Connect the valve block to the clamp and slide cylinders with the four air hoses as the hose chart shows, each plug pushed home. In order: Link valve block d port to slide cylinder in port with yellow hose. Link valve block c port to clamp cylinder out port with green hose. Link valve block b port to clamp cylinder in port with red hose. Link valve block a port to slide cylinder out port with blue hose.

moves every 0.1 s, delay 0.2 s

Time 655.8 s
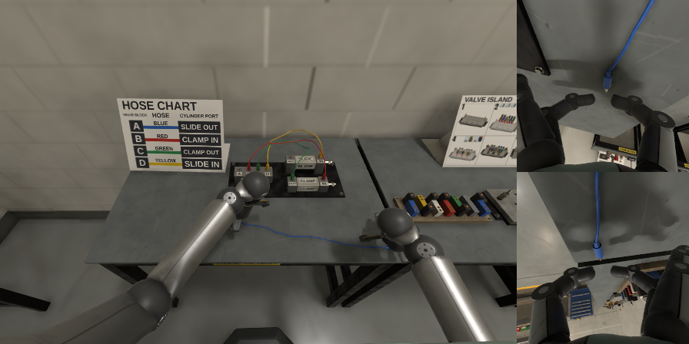C549 R614672322549586515491487599020t500480629i523599632m500518631r477602629e603629225 L477671344461592510511516402021t500520629i523398629m500482630r477398629e444631269

R497506498500498500500 L499507498499499500500
R498506498 L499507499499499500500
R499506498500499500500 L499506500
R499505499 L499505500499499500500
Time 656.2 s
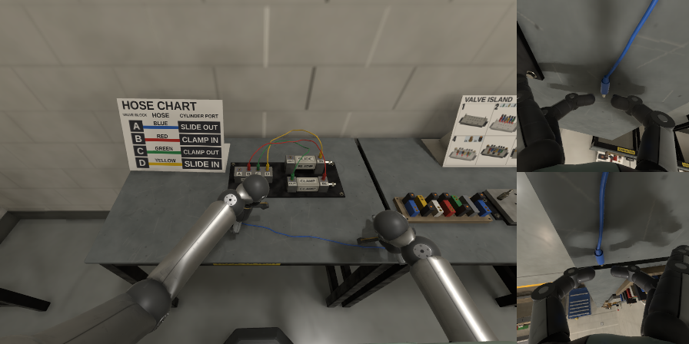C549 R612675322550585516489488599020t500480629i523599632m500518631r477602629e605628225 L477675344461592508512514402021t500520629i523398629m500482630r477398629e444631269

R499504499500498500500 L499505499
R499503500 L499504499
R499503499500499499500 L499503499
L499501499
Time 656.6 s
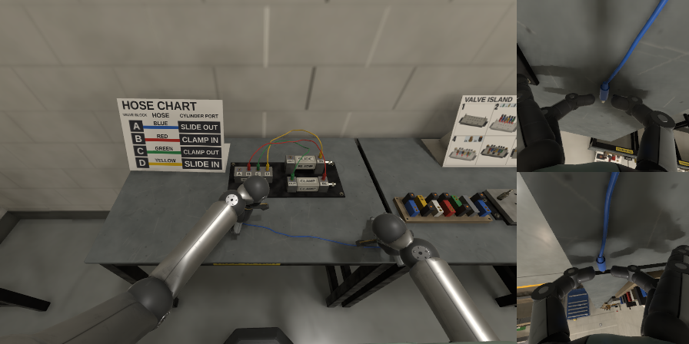C549 R612678321549585517487488598020t500480629i523599632m500518631r477602629e606627225 L477678344461592507514513402021t500520629i523398629m500482630r477398629e444631270

hold
hold
hold
L499499499499499500500
hold
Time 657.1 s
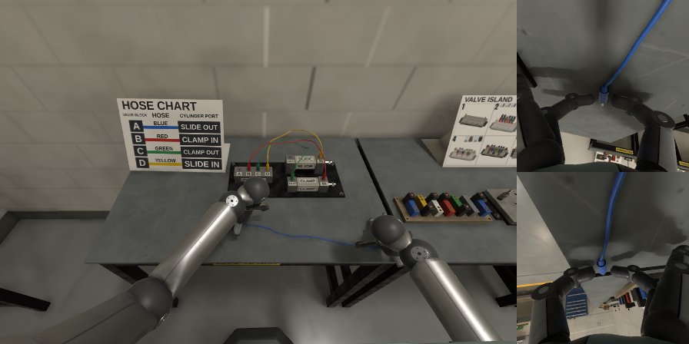C549 R612679322550585517486489598020t500480629i523599632m500518631r477602629e608626225 L477679344461592507514513402021t500520629i523398629m500482630r477398629e444631270

L499499499500500500500
hold
R498499499
hold
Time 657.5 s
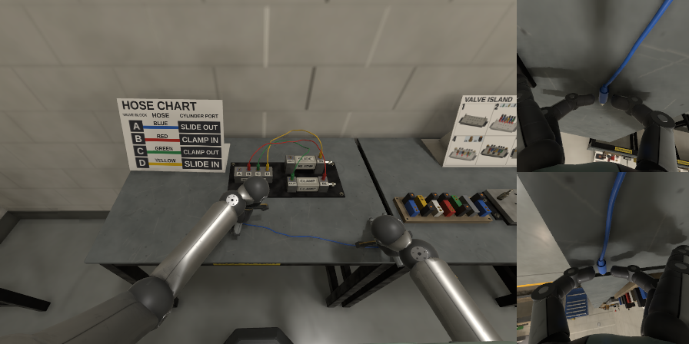C549 R612679322550585517486489598020t500480629i523599632m500518631r477602629e608626225 L477679344461592506514512402021t500520629i523398629m500482630r477398629e444631270

hold
R500500499 L499500499
R500501499 L499501499
R499501499 L499502499
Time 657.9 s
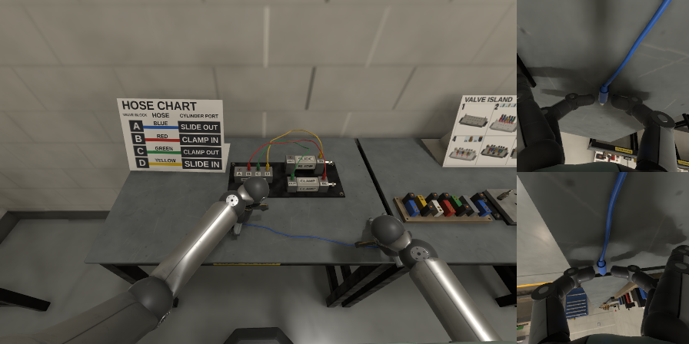C549 R612679322550585517486489598020t500480629i523599632m500518631r477602629e608626225 L477679344461592506514512402021t500520629i523398629m500482630r477398629e444631270

R499500499
R499500499 L499501499
R500501499 L499501499
R500501499 L499501499
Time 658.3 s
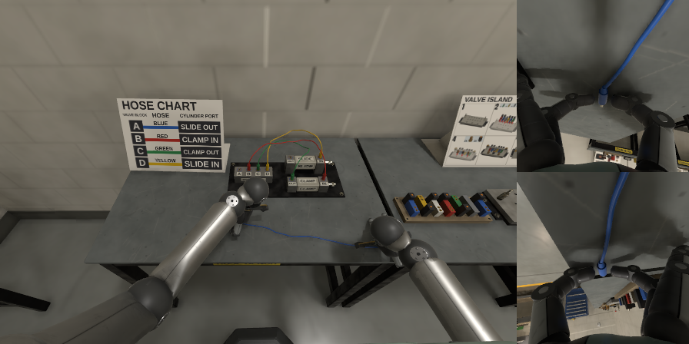C549 R612679322550585517486489598020t500480629i523599632m500518631r477602629e608626225 L477680344460592506514512402021t500520629i523398629m500482630r477398629e444631270

R499501499 L499501499
Rt500499500
R499501500 L499501499
hold
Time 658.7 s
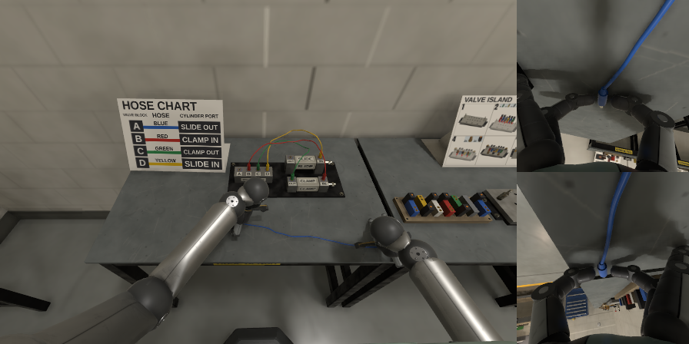C549 R612680322550585517486489598020t500481629i523599632m500518631r477602629e608626226 L477680344461592506514512402020t500520628i523398629m500482630r477398629e444631270

Lt500501501
Rt500499501
hold
Rt500501501m500498500 Lt500499501m500501500
Rt500504501m500495500 Lt500496501m500505500
hold
Rt500504501m500495500 Lt500496500m500505500
Rt500503501m500495500 Lt500497500m500505500
Rt500503501m500495500 Lm500505500
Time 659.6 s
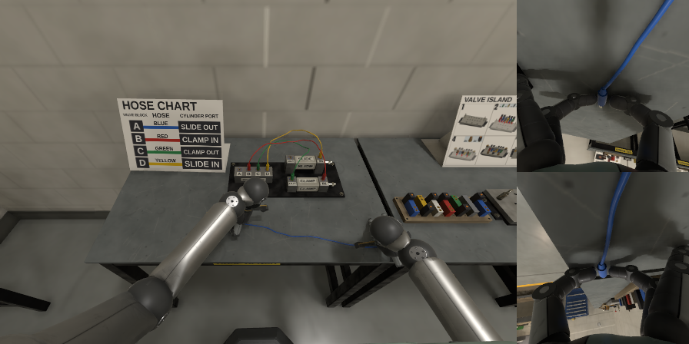C549 R612680322550585517486489598016t500482628i523599632m500516631r477602629e608626226 L477680344461592506514512402016t500518628i523398629m500484630r477398629e444631270

Rm500495500 Lt500497501m500505500
Rt500499499m500498498r500499501 Lt500501500m500501499
Rt500501498i500499500m500495496r500495504 Lt500499499i500504503m500504497r500504503
Ri500497503r500494505 Li500506505r500506505
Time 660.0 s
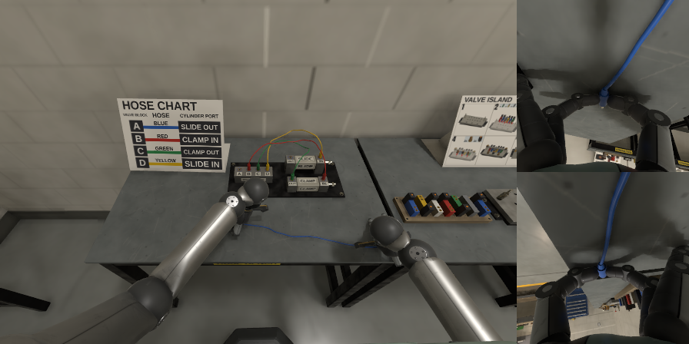C549 R612680322550585517486489598008t500485629i523599632m500511631r477602629e608626226 L477680344461592506514512402008t500515628i523398629m500489631r477398629e444631270

Rt500503499i500495504m500495498r500494505 Lt500497499i500506505m500505498r500506505
Ri500495504r500494505 Li500506505r500506505
Rr500494505 Li500506505r500506505
Ri500495504r500493505 Li500507505r500507505
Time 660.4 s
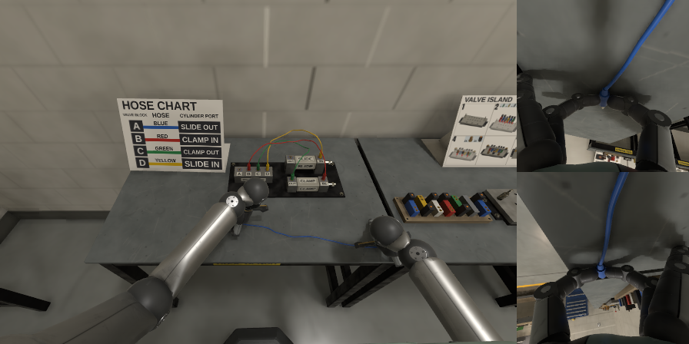C549 R612680322550585517486488598007t500485628i523597634m500510630r477597633e608626226 L477680344461592506514512402007t500515628i523402633m500489630r477402633e444631270

Rr500493504 Lt500498499i500506504
Li500503502r500502501
Ri500495503r500496502 Li500504503r500503501
Rr500495503 Li500505503r500503502
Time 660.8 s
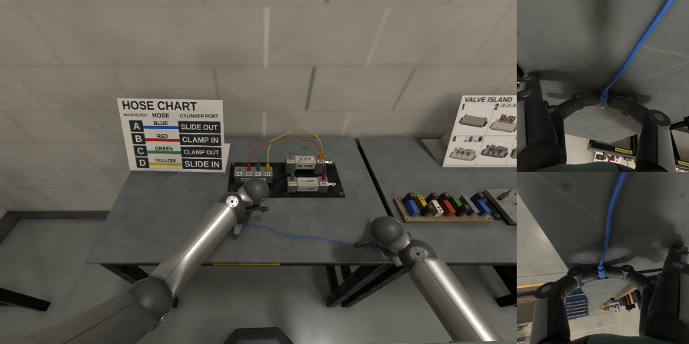C549 R612680322550585517486488598007t500485628i523596635m500510630r477590639e608625226 L477680344461592506514512402007t500514628i523408637m500489630r477410639e444631270

Li500504502r500505503
R499500498i500493505 Li500502501r500505503
R499498498 L499498499i500505503r500503501
R499495498 L499495498i500507504r500502501
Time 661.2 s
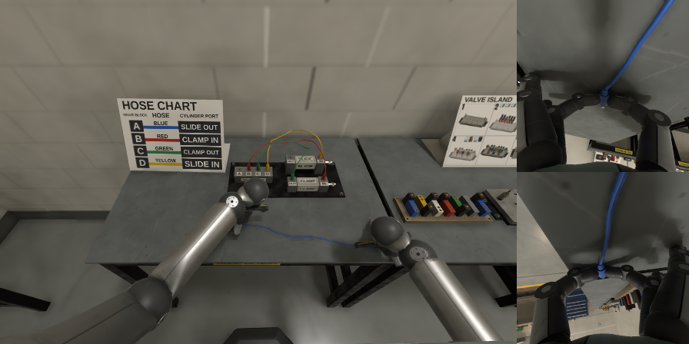C549 R612680322550585518486488598007t500485628i523595635m500510630r477584642e609625226 L477680344461592506514513402007t500514628i523408638m500489630r477413641e444631270

R498493498 L499493498500500500500i500506504r500501500
R498492499 L499493499501500500500t500498500i500503502m500503499r500498499
R498494499m500496498r500501499 L499495499i500499499r500496498
Rt500502500i500501499m500497499r500504498 Li500497498r500494497
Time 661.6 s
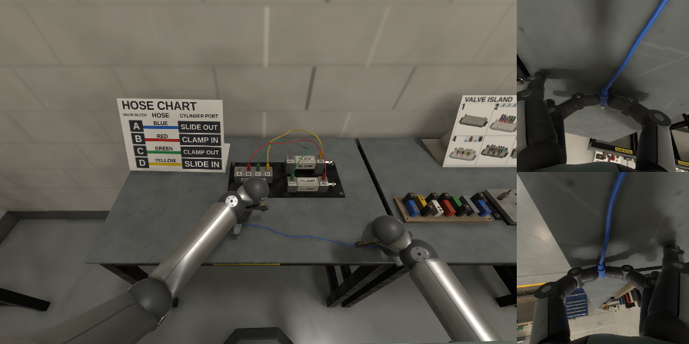C549 R612678321550585517486489598007t500485628i523589640m500510630r477583643e608626225 L477678343461592506514513402007t500515628i523414641m500490630r477417643e444631270

Ri500502498r500506497 Lr500495497
Rr500506497 Li500497498
R499498500i500501499m500495497r500504497 Lt500498499i500497498m500505498r500497498
R497495500t500505497i500499501m500492495r500501499 L499495499501500500500t500495497i500499500m500508496r500500499
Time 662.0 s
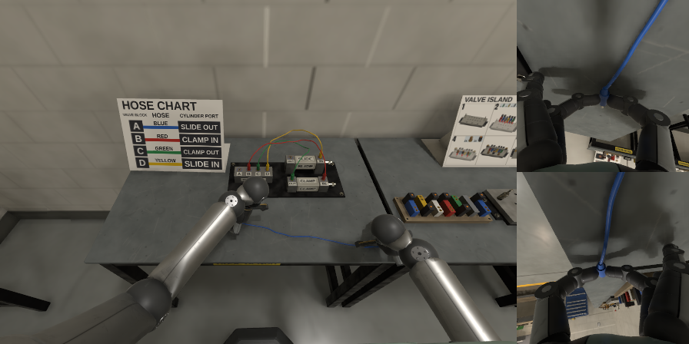C549 R612677321550585517486489598007t500485629i523589639m500510631r477586641e607626225 L477678343460592507514513402007t500514629i523412640m500489631r477412640e444631270

R495491500501500500500t500507496i500495503m500489493r500498501 L499490499502500499500t500493496i500504502m500511494r500504502
R494488501504498500500i500493504r500494503 L499488499505499497500i500506504r500507504
R494487502506497500500m500488493r500493504 L498488499507498495500t500492496i500505503m500512494
R496491501i500494503r500493504 L498492499505499496500i500505503r500506503
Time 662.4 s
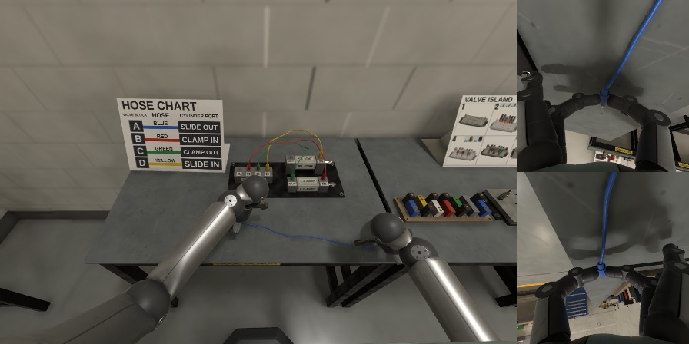C549 R611676322550585517486488598007t500485629i523589639m500510631r477589639e606627225 L477676343461592508514515402007t500514629i523410639m500490631r477412639e443631269

R498496500502500500500i500494503r500494503 Lm500512493r500506503e501501497
hold
L500500499
hold
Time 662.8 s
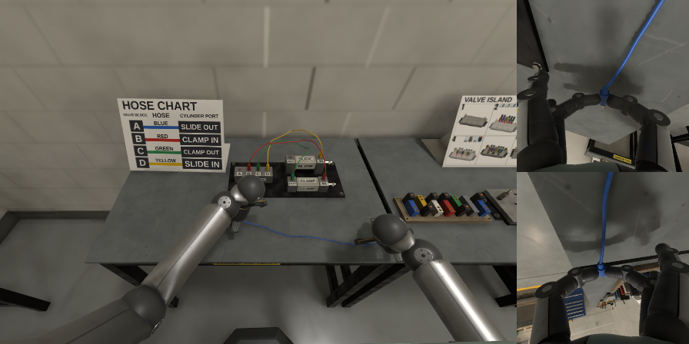C549 R609672323549584524484482597007t500485629i523581644m500510631r477580644e609625224 L477673344465593514516521404006t500514629i523417643m500490631r477419644e441633267

hold
hold
Le504500500
Le507501499
R499497500501499500500 L499498500502499499500i500502501r500501501
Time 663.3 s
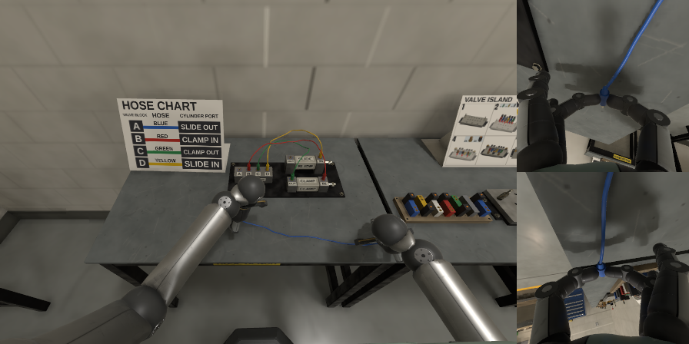C549 R609672323549584524484482597006t500485629i523579645m500510631r477579645e609625224 L477673344465593514516520403006t500514629i523418644m500490631r477421645e442633267

R496492502504498500500 L499492500505498497500
R494487504507497500500 L498487500507497495500
R492485505508497500500 L498487501508497493500
R492485506508496500500 L498488501508497493500
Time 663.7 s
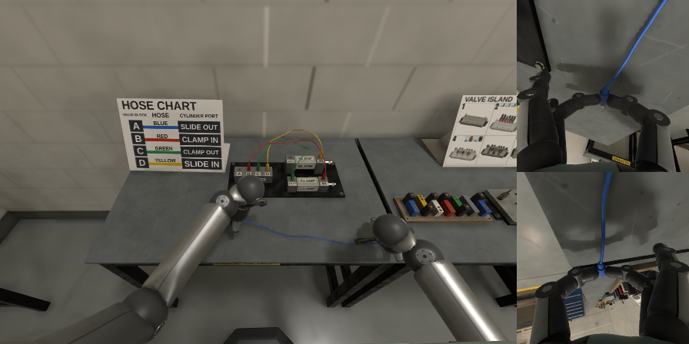C549 R609671323549583526482480596006t500485629i523579645m500510631r477579645e610624223 L477671344467593516518523404006t500514629i523419644m500490631r477422645e442633265

R492485507508496501500 L499488502508496494500
R492486507508496502500 L499488502508496494500
R491486508508496502500 L498488502508496493500
R491485508508496502500 L498487502507496493500
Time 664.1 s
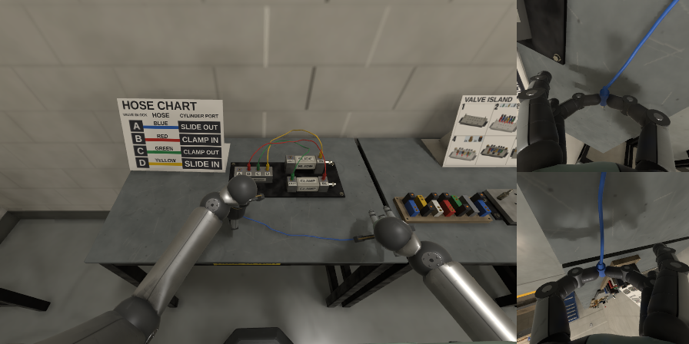C549 R606664327546580539477468592006t500485629i523579645m500510631r477579645e618618223 L476666345475593526526533409006t500514629i523420644m500490631r477422645e438634262

R491485508508496503500 L498487503507496493500
R491486508507496503500 L499487503507496493500
R490486508506497504500 L499487503507496493500
R490486509506497504500e499501499 L499487504507495493500
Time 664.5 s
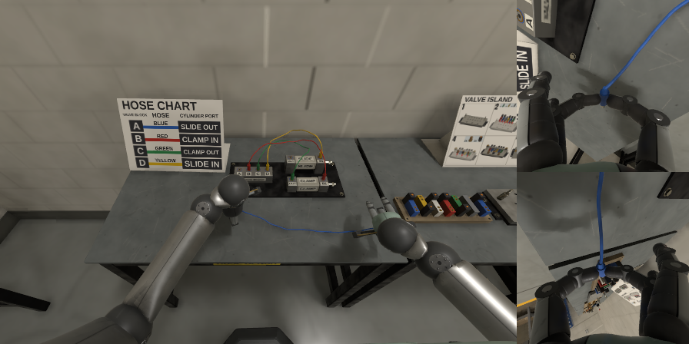C549 R602658331541576551473456586006t500485629i523579645m500510631r477579645e624612224 L476660347483592535535539415006t500514629i523420644m500490631r477422645e435635259

R490487509507497505500 L499488504507495493500
R490485510507497505500 L500488504507495493500
R489485510506497506500 L500487504507496492500
R488484511506498507500 L499486505507496492500
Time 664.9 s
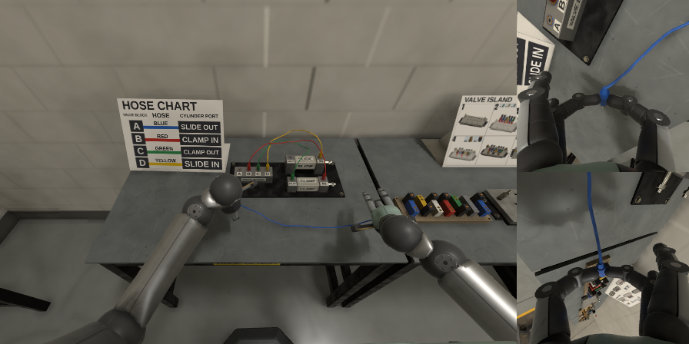C549 R598653336533573560473446580006t500485629i523579645m500510631r477579645e625611223 L476655349489589544546544423006t500514629i523420644m500490631r477422645e432635257

R488484512506499508500e463531500 L498486505506495492500
R487484514506499508500 L499486507506495492500
R487484514505500509500 L500485507506495492500
R487483514505500510500 L499484507507495492500
